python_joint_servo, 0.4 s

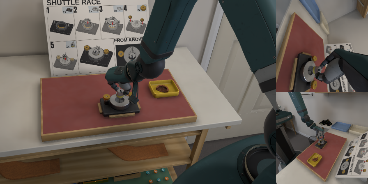R joints -1 42 122 -30 -36, 590 3 104, 24 -35 -91, 87 49 5, 8, tips 15 30 124, 16 62 125, 7 44 63. Torso joints 716. Base. Camera -46 398 689, 63 -47 -62, -53 -84 9
arm.servo_j([-0.019, 0.740, 2.131, -0.532, -0.627])
arm.gripper.move(0.008)
arm.move_thumb(0.015, 0.030, 0.124)
arm.move_index(0.016, 0.062, 0.125)
arm.move_middle(0.007, 0.044, 0.063)
torso.move(0.716)
base.move(0.000, 0.000, 0.000)

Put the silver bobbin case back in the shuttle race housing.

arm.servo_j([-0.020, 0.745, 2.129, -0.539, -0.647])
arm.gripper.move(0.000)
arm.move_thumb(0.016, 0.040, 0.121)
arm.move_index(0.017, 0.052, 0.122)
